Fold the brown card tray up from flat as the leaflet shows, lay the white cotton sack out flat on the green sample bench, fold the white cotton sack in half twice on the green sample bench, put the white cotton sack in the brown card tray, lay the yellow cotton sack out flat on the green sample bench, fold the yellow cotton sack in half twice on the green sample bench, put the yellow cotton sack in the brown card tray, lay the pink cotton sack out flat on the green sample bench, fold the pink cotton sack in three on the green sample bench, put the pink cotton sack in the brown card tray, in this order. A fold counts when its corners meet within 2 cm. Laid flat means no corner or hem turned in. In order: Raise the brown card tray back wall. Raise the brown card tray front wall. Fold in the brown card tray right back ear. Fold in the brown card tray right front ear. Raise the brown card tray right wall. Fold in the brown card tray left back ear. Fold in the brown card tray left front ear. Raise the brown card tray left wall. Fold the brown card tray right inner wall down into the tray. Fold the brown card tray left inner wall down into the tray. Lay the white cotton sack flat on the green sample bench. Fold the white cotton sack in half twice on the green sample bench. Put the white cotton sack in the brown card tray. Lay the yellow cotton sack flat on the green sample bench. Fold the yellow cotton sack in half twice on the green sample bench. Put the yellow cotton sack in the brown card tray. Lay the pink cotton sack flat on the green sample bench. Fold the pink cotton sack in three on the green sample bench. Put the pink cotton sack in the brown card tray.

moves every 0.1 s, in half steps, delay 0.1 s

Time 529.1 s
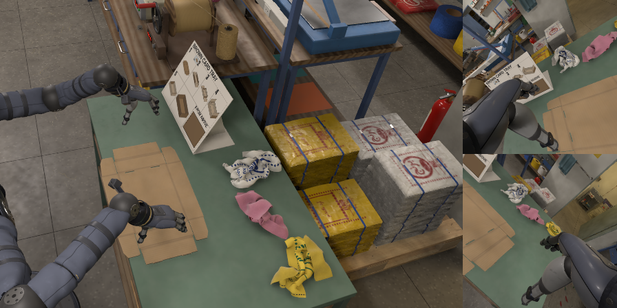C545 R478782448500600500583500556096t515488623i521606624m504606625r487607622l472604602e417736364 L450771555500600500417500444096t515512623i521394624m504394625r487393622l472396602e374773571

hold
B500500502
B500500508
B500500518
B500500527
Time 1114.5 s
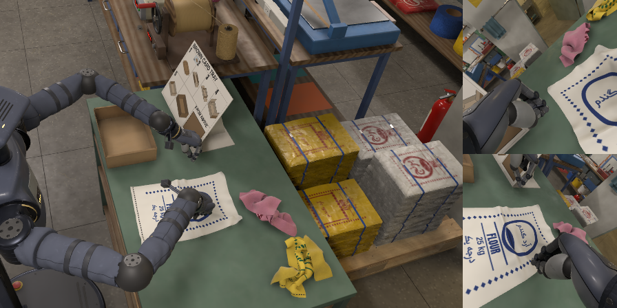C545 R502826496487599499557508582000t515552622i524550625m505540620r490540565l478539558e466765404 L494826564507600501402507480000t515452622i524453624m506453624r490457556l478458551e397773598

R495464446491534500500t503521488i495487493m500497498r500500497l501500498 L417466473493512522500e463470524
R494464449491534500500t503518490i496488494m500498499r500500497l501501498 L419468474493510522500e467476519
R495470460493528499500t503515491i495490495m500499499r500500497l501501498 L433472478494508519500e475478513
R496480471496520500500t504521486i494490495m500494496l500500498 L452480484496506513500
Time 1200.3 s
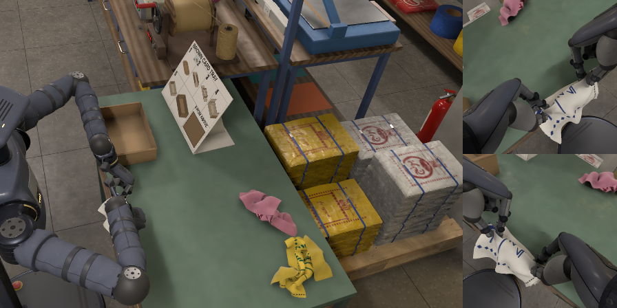C545 R444841493462592509580529553000t517535625i521551626m508550625r490542556l478541551e465772399 L434841522478592468405472486001t515464624i526450626m506446626r490457556l478458551e384783606

R547508517505500488500 L545510518505500488500
R547508517503500489500e503498510 L546508519503500489500
R548508518503500489500 L547506521504500491500
R548506518503500489500 L547506521504500491500
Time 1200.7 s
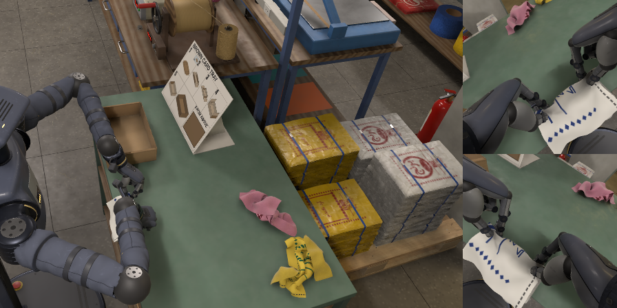C545 R455843497469594511582521554000t517535625i521551626m508550625r490542556l478541551e465773400 L444843525485594471403480485001t515464624i526450626m506446626r490457556l478458551e385784605

R547506517503500489500 L546508519503500489500
R547506517504500491500 L546508519503500489500e510500493
R545506518504500491500 L543506518504500491500
R544506516504500491500 L543506518504500491500
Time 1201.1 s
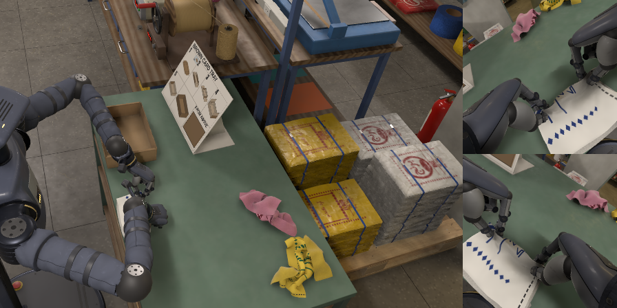C545 R465845501475596514583514554000t517535625i521551626m508550625r490542556l478541551e466774402 L454844529491596473402487485001t515464624i526450626m506446626r490457556l478458551e387784604

R541506515503500492500 L540506518503500492500
R541504515503500492500 L539504516503500492500
R541504515503500492500e504498512 L540504518503498492500
R539504514503500492500 L538504517504500494500
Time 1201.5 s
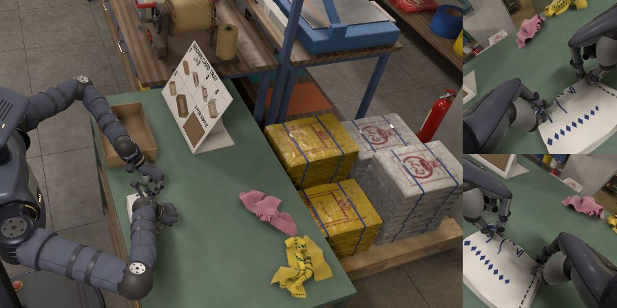C545 R474846504481597516584508554000t517535625i521551626m508550625r490542556l478541551e467775404 L463845533497597475401493484001t515464624i526450626m506446626r490457556l478458551e388785603

R532502510 L531504513504500494500
R524502508502500495500 L523502511
hold
R504500500 L504500503
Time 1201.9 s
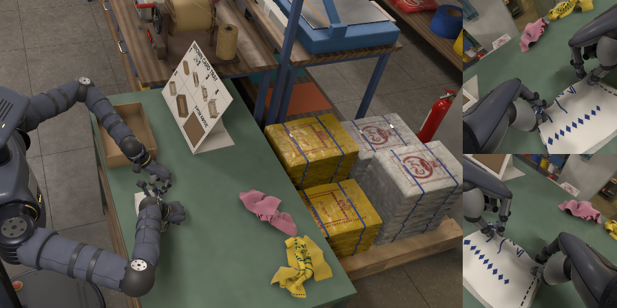C545 R479846506484597517584504554000t517535625i521551626m508550625r490542556l478541551e467775406 L469846535500597477401496484001t515464624i526450626m506446626r490457556l478458551e390786602

hold
hold
R508484503 L507484505
R516466505 L515466508e505472502
R524442508 L523444511
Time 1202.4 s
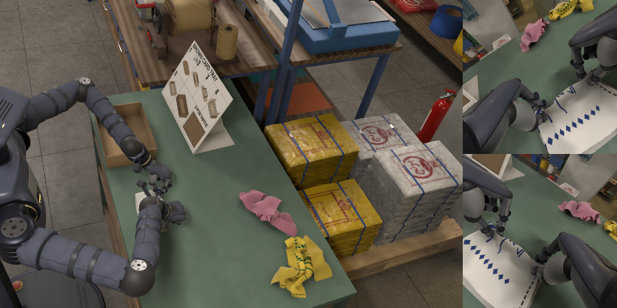C545 R480845507485597517584504554000t517535625i521551626m508550625r490542556l478541551e467775406 L470845535500597477401497484001t515464624i526450626m506446626r490457556l478458551e390785602

R532428510e500456504 L529428512
R539424514e500452509 L538424517
R545430518 L546430519501500497500
R556438521501500497500 L555438524
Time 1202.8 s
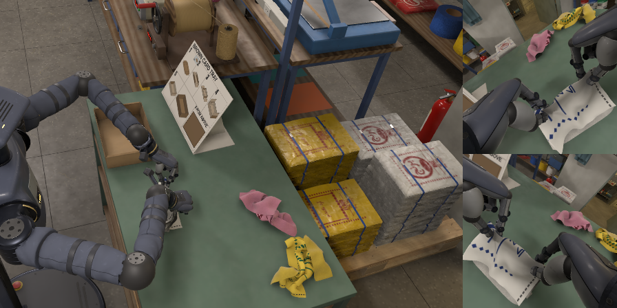C545 R486832509485597518584503554000t517535625i521551626m508550625r490542556l478541551e467767408 L476831538500597477401497484001t515464624i526450626m506446626r490457556l478458551e393777601

R564446524 L560444525503500496500
R558454522503500496500 L557454523503500496500
R546466515503500496500 L545466518
R516492505 L515492508501500497500
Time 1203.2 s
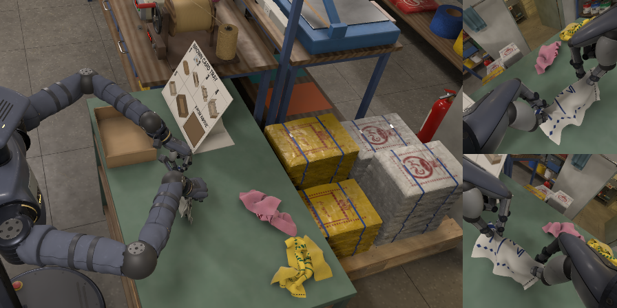C545 R498820514486597518584502554000t517535625i521551626m508550625r490542556l478541551e468763412 L488819542503597478401499484001t515464624i526450626m506446626r490457556l478458551e397772598

R488516495e500502496 L487516497e492502506
R469526487499500498500e498502487 L469528491e487502514
R462524483e497504481 L461526486e483510515
R459520481e496508479 L456522484e481510512
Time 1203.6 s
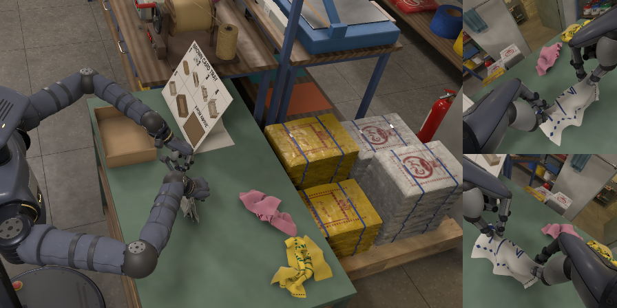C545 R498822513487597519584501554000t517535625i521551626m508550625r490542556l478541551e468763412 L487821542504597478401500484001t515464624i526450626m506446626r490457556l478458551e397772599

R457516482e495504478 L456516484
R454512481e494500476 L453512483
R457510482 L456512484
R469508487 L468508490
